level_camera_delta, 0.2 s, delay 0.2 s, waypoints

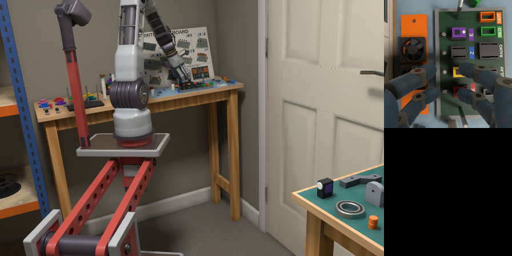R -64 380 1942, 35 92 15, 42 -1 -91, 27, tips 18 -22 146, 18 22 147, -18 19 143, -18 -21 147. Base. Camera 1272, -2 32 95, 100 6 0

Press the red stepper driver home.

R498488500502500500500t500500500i500500500m500504506r500500500 B500500500
